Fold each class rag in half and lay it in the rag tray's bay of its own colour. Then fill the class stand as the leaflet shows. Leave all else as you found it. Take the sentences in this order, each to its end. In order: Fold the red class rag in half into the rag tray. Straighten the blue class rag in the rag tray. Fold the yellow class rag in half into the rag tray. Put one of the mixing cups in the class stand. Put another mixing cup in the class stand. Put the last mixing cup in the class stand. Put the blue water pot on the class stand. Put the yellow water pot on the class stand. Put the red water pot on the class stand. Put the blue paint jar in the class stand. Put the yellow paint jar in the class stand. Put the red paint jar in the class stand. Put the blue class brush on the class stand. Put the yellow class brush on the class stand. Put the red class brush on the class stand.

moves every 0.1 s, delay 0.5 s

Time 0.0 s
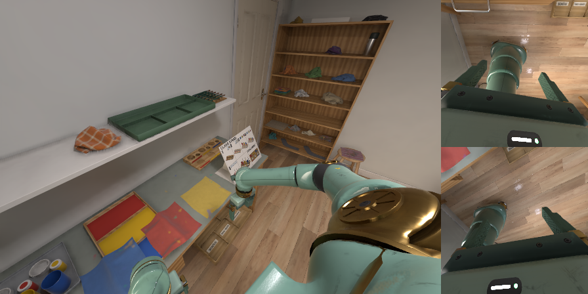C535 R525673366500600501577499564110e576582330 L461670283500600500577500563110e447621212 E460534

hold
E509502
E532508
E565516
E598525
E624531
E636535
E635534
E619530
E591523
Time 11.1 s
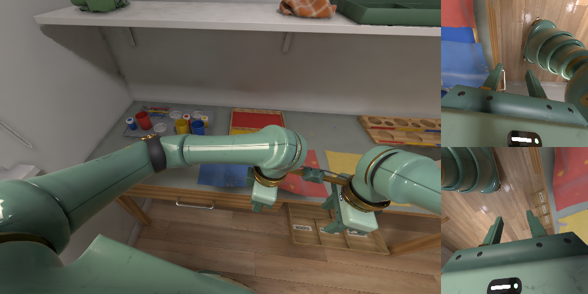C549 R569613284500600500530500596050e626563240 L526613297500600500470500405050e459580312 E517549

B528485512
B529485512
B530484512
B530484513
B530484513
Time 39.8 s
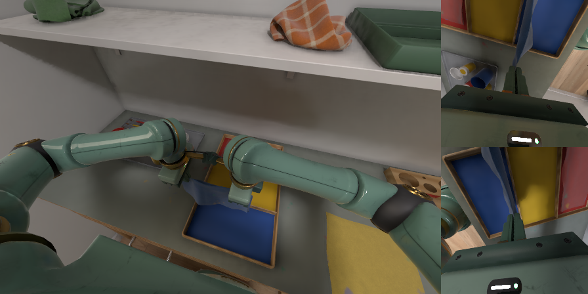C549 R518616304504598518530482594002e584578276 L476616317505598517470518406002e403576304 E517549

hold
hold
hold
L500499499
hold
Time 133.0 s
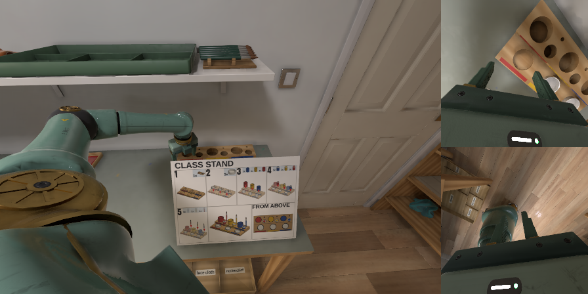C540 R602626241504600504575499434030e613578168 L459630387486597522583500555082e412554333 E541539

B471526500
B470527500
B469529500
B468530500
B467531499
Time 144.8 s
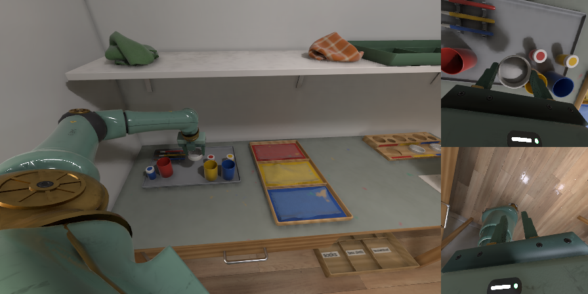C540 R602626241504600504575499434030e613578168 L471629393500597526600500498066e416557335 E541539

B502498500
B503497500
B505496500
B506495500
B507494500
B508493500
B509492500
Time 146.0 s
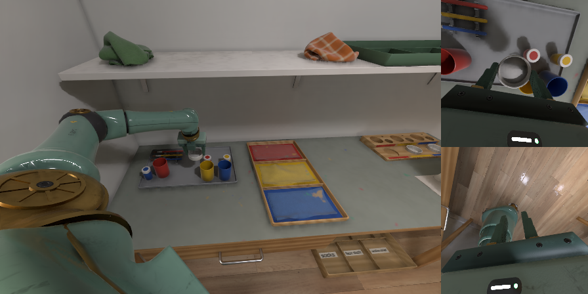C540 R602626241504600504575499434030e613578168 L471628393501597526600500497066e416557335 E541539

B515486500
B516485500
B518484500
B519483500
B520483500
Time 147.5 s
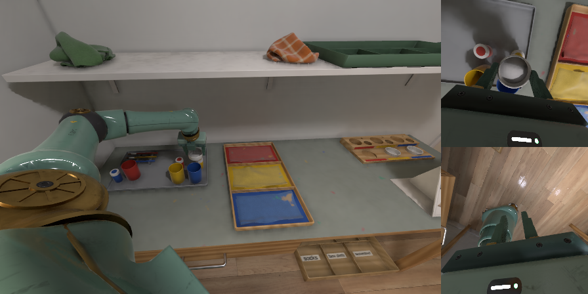C540 R602626241504600504575499434030e615578169 L471628393501597526600500497066e418557335 E541539

B528475501
L500499499 B529475500
B530474500
B530473500
B530473500
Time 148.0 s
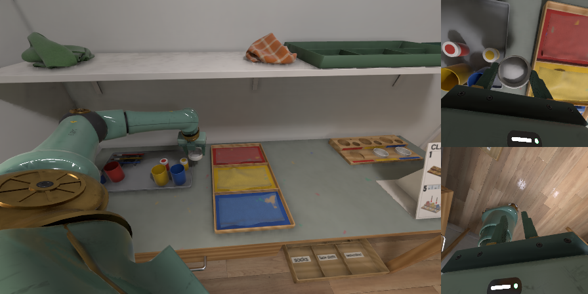C540 R602626241504600504575499434030e613578168 L471628393500597526600500497066e416557335 E541539

B531472501
B532472501
B532472500
B532471500
B532471501
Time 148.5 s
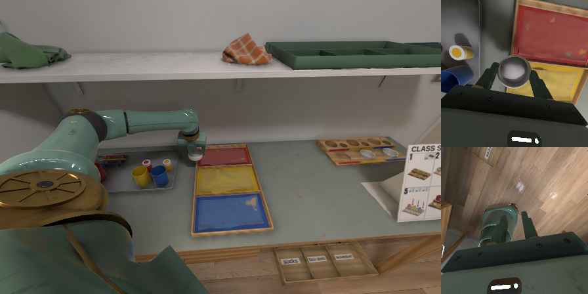C540 R602626241504600504575499434030e613578168 L471628392501597526600500497066e416557334 E541539

B533471501
B533471500
B533471500
B533470500
B533470500
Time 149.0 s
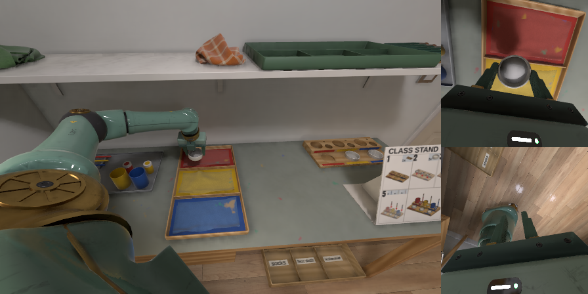C540 R602626241504600504575499434030e613578168 L471628392500597526600500497066e416557335 E541539

B534470500
B534470501
B533471501
B533471500
B533470500
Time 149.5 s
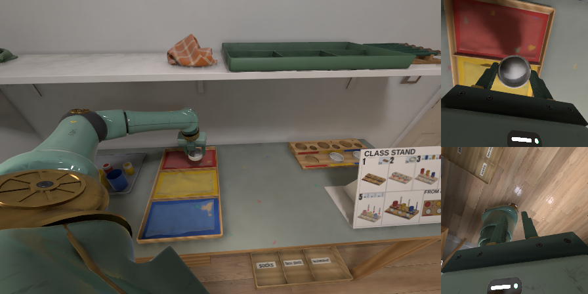C540 R602626241504600504575499434030e613578168 L471628392501597526600500497066e416557335 E541539

B533470501
B533471501
B533471500
B533471500
B532471500
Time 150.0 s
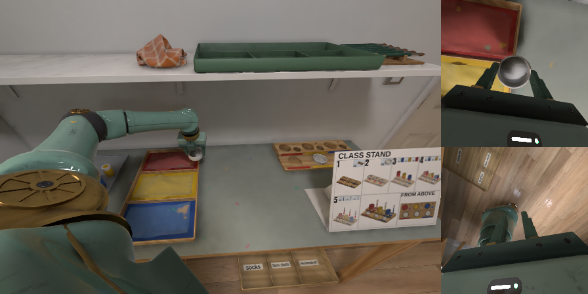C540 R602626241504600504575499434030e614578168 L471628393501597526600500497066e416557335 E541539

B532472500
B532472501
B531472501
B530473500
B530474500
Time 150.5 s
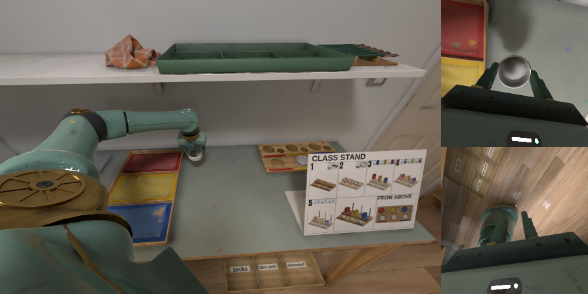C540 R602626241504600504575499434030e613578168 L471628392501597526600500497066e416557335 E541539

B530474500
B529474500
B528474501
B528475501
B527476500
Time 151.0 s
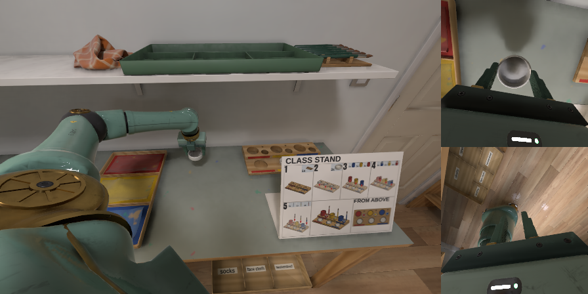C539 R602626241504600504575499434030e615578169 L471628393500597526600500497066e418557335 E541539

B526477500
B526477500
B525478500
B524479501
B524479501
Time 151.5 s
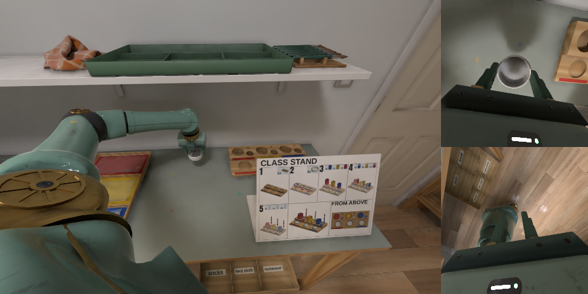C539 R602626241504600504575499434030e613578169 L471628393500597526600500497066e416557335 E541539

B523480500
B521481500
B520481500
B520482500
B519483500
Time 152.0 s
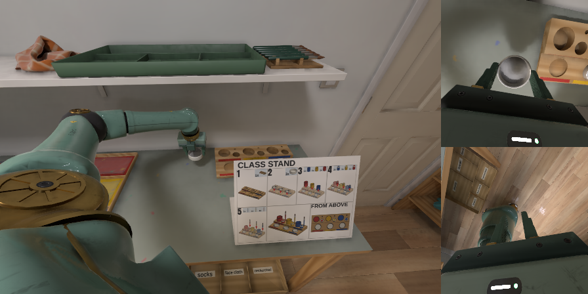C540 R602626241504600504575499434030e613578168 L471628393500597526600500497066e416557335 E541539

B518484500
B517485500
B516486500
B515487501
B514488501
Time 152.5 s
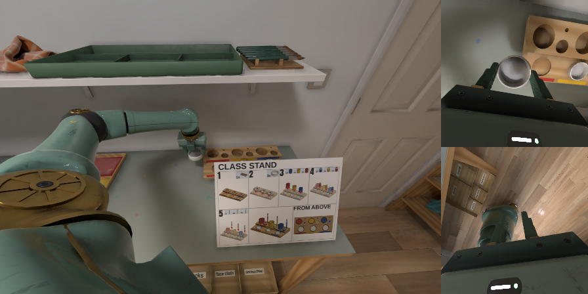C539 R602626241504600504575499434030e613578169 L471628393501597526600500497066e416557335 E541539

B512489500
B511490500
B511491500
B510491500
B508492500
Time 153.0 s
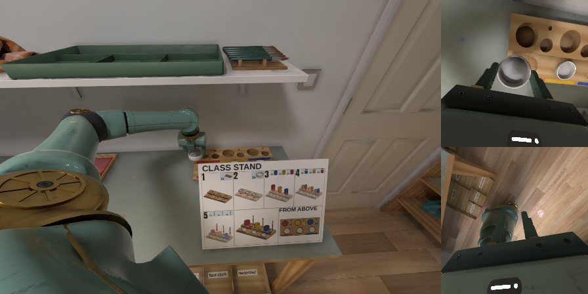C540 R602626241504600504575499434030e613578168 L471628393500597526600500497066e416557335 E541539

B507494500
B506495500
B504496500
B503497500
B503498500
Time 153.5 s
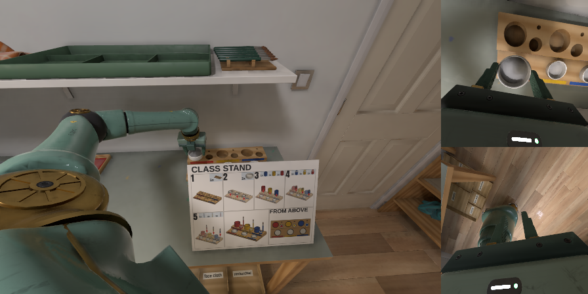C540 R602626241504600504575499434030e613578168 L471628392501597526600500497066e416557335 E541539

hold
hold
hold
hold
hold
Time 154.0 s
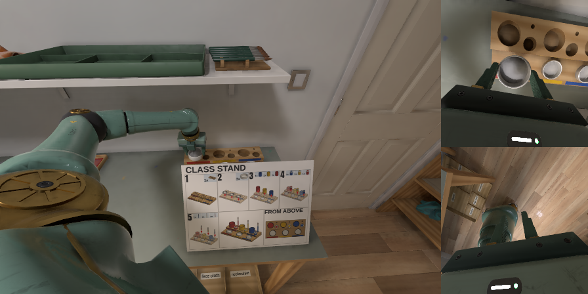C540 R602626241504600504575499434030e613578169 L471628393500597526600500497066e416557335 E541539

hold
L500512498
L501526497
L502535496
L501537497
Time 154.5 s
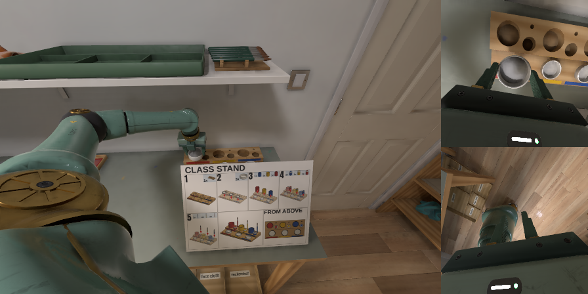C540 R602626241504600504575499434030e613578168 L471628393501597526600500497066e416557335 E541539

L501531498
L500521499
L500513499
L499509499
L500505500
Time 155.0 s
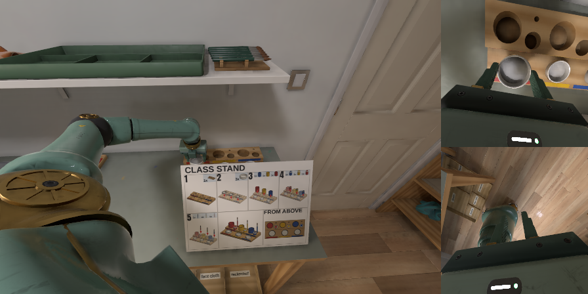C540 R602626241504600504575499434030e613578168 L472640391500597525600501497066e418560335 E541539

L500501500
hold
hold
L499500500
L499501500
